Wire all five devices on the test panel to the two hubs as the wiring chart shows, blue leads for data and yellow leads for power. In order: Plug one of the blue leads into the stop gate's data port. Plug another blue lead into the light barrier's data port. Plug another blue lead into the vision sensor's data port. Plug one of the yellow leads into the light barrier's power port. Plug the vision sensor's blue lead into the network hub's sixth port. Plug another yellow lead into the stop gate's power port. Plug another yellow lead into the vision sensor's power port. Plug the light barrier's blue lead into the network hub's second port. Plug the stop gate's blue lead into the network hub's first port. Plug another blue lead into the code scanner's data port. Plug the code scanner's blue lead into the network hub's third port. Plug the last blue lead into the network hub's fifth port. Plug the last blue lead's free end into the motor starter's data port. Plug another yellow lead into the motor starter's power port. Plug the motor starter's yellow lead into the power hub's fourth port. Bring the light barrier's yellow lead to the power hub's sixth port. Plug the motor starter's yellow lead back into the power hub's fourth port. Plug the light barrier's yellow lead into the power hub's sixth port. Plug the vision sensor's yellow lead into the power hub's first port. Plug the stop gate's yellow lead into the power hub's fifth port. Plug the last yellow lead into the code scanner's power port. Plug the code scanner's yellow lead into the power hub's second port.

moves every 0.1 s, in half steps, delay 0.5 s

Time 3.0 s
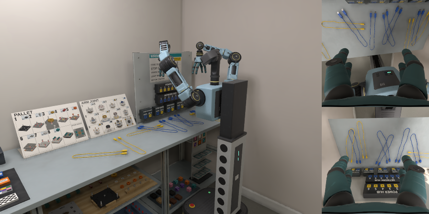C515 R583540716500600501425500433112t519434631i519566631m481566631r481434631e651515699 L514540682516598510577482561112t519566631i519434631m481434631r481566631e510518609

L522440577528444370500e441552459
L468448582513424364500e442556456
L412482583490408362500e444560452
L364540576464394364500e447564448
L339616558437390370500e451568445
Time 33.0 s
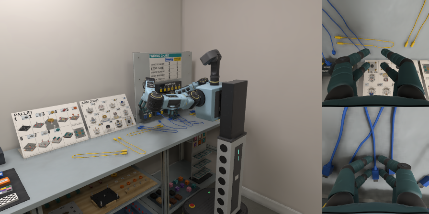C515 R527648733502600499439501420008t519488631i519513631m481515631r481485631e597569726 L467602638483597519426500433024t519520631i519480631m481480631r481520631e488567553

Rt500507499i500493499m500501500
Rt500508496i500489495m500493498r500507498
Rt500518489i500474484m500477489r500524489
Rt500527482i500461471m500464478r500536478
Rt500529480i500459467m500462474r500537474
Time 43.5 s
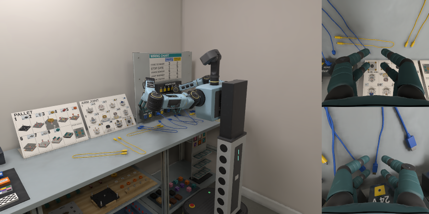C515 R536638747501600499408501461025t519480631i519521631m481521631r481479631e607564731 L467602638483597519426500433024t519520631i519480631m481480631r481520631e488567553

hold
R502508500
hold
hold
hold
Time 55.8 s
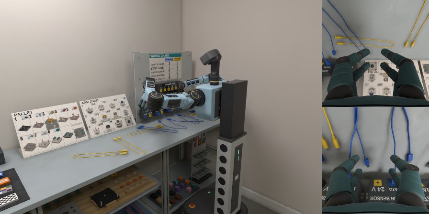C515 R545628746496600505428500430080t519451634i519548635m481548635r481452635e621558734 L467602638483597519426500433024t519520631i519480631m481480631r481520631e488567553

R537486506498500498500t499512500i500488500m500488500r500512500
R565494512497500496500t500512500i500488500m500488500r500511500
R588510516495498495500t500511500i500489500m500489500r500511500
R611526521495498495500t500512497i500489499m500489499r500511499
R625534523493498493500t500511492i500489494m500489495r500511496e596516503
R627538524493500493500t500515485i500488489m500489489r500511490e597518497
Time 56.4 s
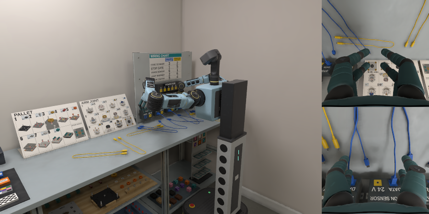C515 R545628746496600505428500430111t519437631i519564631m481564631r481436631e621557734 L467602638483597519426500433024t519520631i519480631m481480631r481520631e488567553

R621538523495500493500t500515484i500483483m500483483r500517483e590518492
R600544519495500495500t500512487i500486485m500486484r500515484
R577550514497500494500t500509491i500489488m500489488r500511487
R550554508t500508496i500492493m500492493r500508492
R529552504t500503498i500492496m500492496r500508495
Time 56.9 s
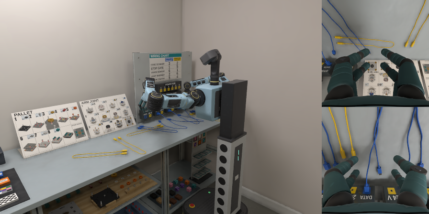C515 R563630749498600502429500430071t518457628i519545630m481545630r481454630e637559736 L467602638483597519426500433024t519520631i519480631m481480631r481520631e488567553

R514534500500500498500t500503500i500498498m500497498r500503498
R508518499i500497499m500498499r500504499
Rt500501500i500498499m500498499r500502499
Rt500503498i500494497m500494497r500506497
Rt500502499i500498499m500498499r500502499
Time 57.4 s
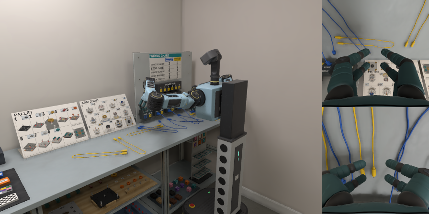C515 R583640753502600499429500430033t519476609i519526611m481526611r481474611e651564734 L467602638483597519426500433024t519520631i519480631m481480631r481520631e488567553

Rt500500501i500500501m500500501r500500501
R498506498t500499501
R490520502
R486534502
R486540502500498500500
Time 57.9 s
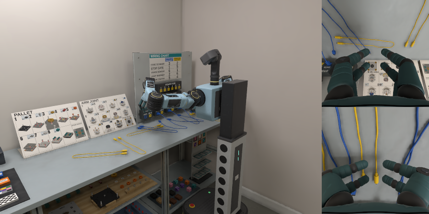C515 R585644753503600498429501429024t519480609i519520608m481521608r481480608e652565734 L467602638483597519426500433024t519520631i519480631m481480631r481520631e488567553

R488538502
R492530501
R498522500500500502500
R500514498
hold
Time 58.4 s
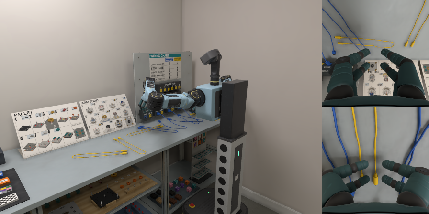C515 R583647754503600498429501430024t519480609i519520609m481521609r481480609e650566735 L467602638483597519426500433024t519520631i519480631m481480631r481520631e488567553

R500504498
hold
hold
Rt500505500i500495500m500495500r500505500
hold
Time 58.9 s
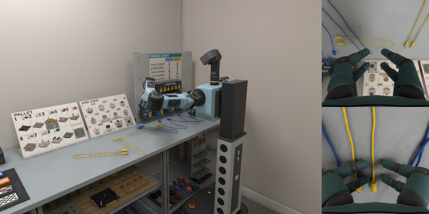C515 R581653754503600498430501429024t519480609i519520609m481521609r481480609e646568736 L467602638483597519426500433024t519520631i519480631m481480631r481520631e488567553

Rt500505500i500495500m500495500r500505500
Rt500505500i500495500m500495500r500505500
Rt500505500i500495500m500495501r500504501
Rt500505500i500495500m500496501r500504501
Rt500505500i500495500m500495501r500504501
Rt500505500i500495500m500495500r500505500
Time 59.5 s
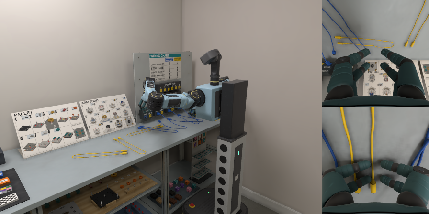C515 R581654754502600498430500429016t519484609i519516609m481516609r481484609e646568736 L467602638483597519426500433024t519520631i519480631m481480631r481520631e488567553

Rt500505500i500495500m500495500r500505500
Rt500505500i500495500m500501500r500499500
Rt500505500i500495500r500499500
Rt500505499i500494499
Ri500493499
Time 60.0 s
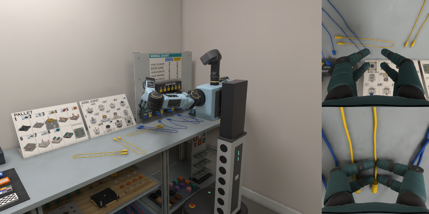C515 R581654754502600498430500429001t519492609i519509609m481510609r481490609e646568736 L467602638483597519426500433024t519520631i519480631m481480631r481520631e488567553

Rt500502498i500497498m500499499r500501499
Rt500505495i500493494m500494496r500506496
Rt500508493i500489490m500490493r500510493
R502500500t500509492i500487489m500489492r500511492
hold
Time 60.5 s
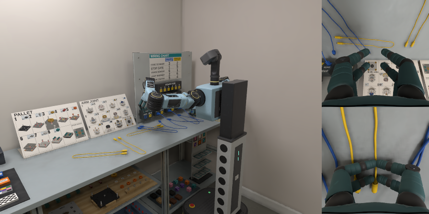C515 R581654754502600498430500429000t519495611i519507611m481510609r481490609e646568736 L467602638483597519426500433024t519520631i519480631m481480631r481520631e488567553

hold
Rt500507495i500490493m500494496r500506496
R502490500
R502472500
R500450500t500506496i500491494m500495497r500505497
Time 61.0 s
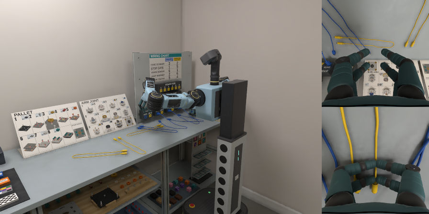C515 R581654754502600498430500429000t519496610i519507610m481508608r481492608e646568736 L467602638483597519426500433024t519520631i519480631m481480631r481520631e488567553

R498428502t500505496i500493494m500496497r500504497
R490418516502504502500t500506496i500492494
R479418532503506504500t500506495i500491493m500494496r500506496
R469438545505508505500t500507495i500490492m500493495r500507495
R465466548505508505500t500506495i500491493m500494496r500506496e464484504
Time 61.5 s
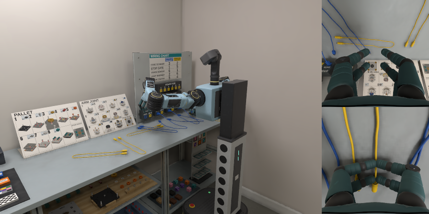C515 R581651754502600498430500429000t519495610i519507611m481508608r481492609e647568736 L467602639483597519426500433024t519520631i519480631m481480631r481520631e488567553

R470494541t500505496i500492495m500496497r500504497
R476516530
R485522519t500506496i500491494m500495496r500505496
R493516509i500492494
Rt500506495i500491493
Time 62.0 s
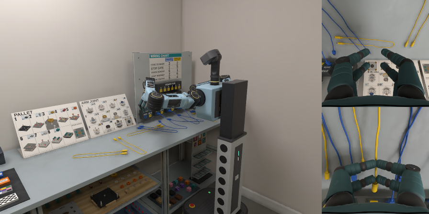C515 R576636761500600500427500432000t519496610i519507610m481508609r481492609e646564736 L467602638483597519426500433024t519520631i519480631m481480631r481520631e488567553

Rt500505496i500492494m500496497r500504497
hold
hold
R493500509502494500500
R485500521502490500500
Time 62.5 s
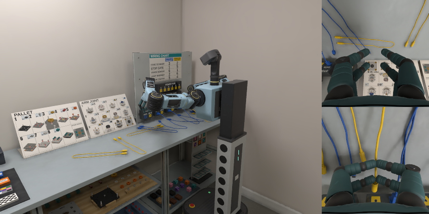C515 R573639765499600501426500433000t519496610i519507611m481508609r481492609e641564736 L467602638483597519426500433024t519520631i519480631m481480631r481520631e488567553

R476498530502486500500
R472498531502488500500
R476498526
R483500519t500506495m500495496r500505496
R490498512t500505496m500496497r500504497
hold
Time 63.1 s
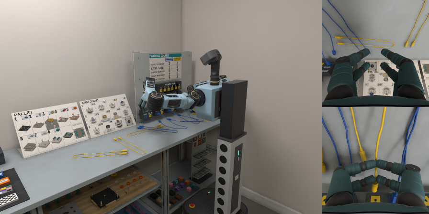C515 R572639766499600502428501431000t519496610i519507611m481508609r481492609e639565736 L467602638483597519426500433024t519520631i519480631m481480631r481520631e488567553

hold
hold
hold
Rt500506495m500495496r500505496
R502498500i500491493
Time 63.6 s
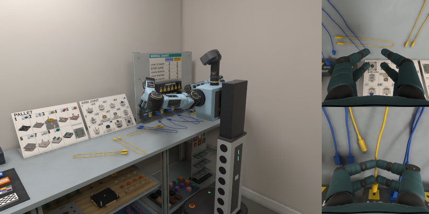C515 R567639772500600502432501427000t519496610i519507611m481508609r481492609e632566737 L467602638483597519426500433024t519520631i519480631m481480631r481520631e488567553

R501496504
R497496507
R495498509
R493498509
R493498509
R491498509i500490493m500494496r500506496
R490500512t500505496i500493494m500496497r500504497
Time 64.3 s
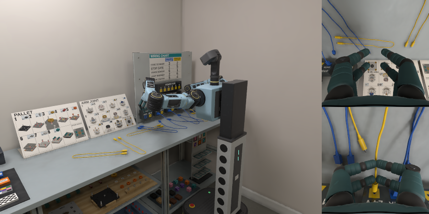C515 R567639773499600502431501427000t519496610i519507611m481508608r481492608e632566737 L467602638483597519426500433024t519520631i519480631m481480631r481520631e488567553

R486500514t500504497i500494496m500497498r500503498
R486502514
R486502512t500504497
R488500512t500505497i500493495m500497498
R500500500t500505496i500492494m500496497r500504497
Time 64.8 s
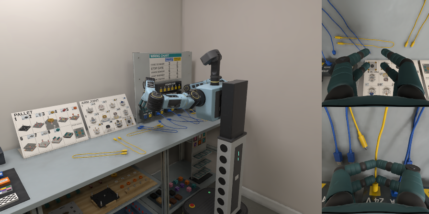C515 R566639774499600502431501427000t519496610i519507611m481508608r481492608e630566737 L467602638483597519426500433024t519520631i519480631m481480631r481520631e488567553

Rm500495497r500505497
Rt500506496i500491494r500505497
R500500500t500506496i500490493m500494496r500506496
Rt500506495r500507495
Rt500507495i500489492m500493495
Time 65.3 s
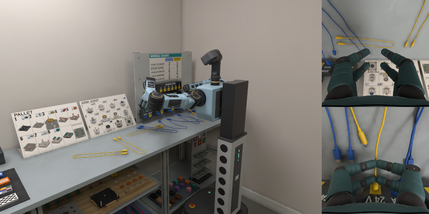C515 R565639776499600503431501427000t519496610i519507610m481508608r481492608e627568737 L468601638482597519426500433024t519520631i519480631m481480631r481520631e488567553

Rr500508494
Rt500507494i500488491m500492494
R502498498i500488490m500491494r500509493
R503498495t500508494i500487490m500491493
R500498498t500508493i500487489m500490492r500510492
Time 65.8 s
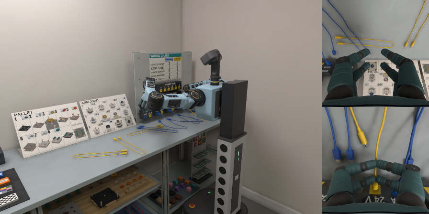C515 R565639775499600503431501427000t519496609i519507610m481508608r481492608e628567737 L467602638483597519426500433024t519520631i519480631m481480631r481520631e488567553

R498500500i500486489r500511492
R495498505t500509493i500486488m500489492r500511491
R493498507t500509493i500485488m500489491
R489498510t500509492i500485487m500488490r500512490
R488498512
R486500512
R488500512
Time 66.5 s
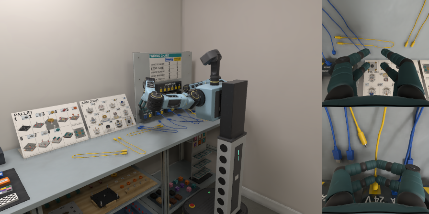C515 R565639775499600503431501427000t519497609i519507610m481507608r481492608e628567737 L467602638483597519426500433024t519520631i519480631m481480631r481520631e488567553

R498502502
hold
R498502502
hold
R498500502
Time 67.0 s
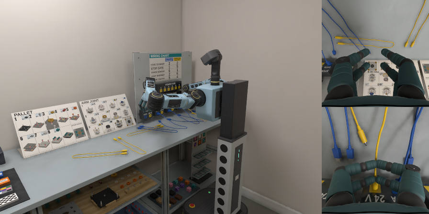C515 R564639776499600502431501427000t519497609i519506610m481507608r481492608e626568737 L467602638482597519426500433024t519520631i519480631m481480631r481520631e488567553

hold
R500500500500500500500
hold
hold
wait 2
R502500500500500500500
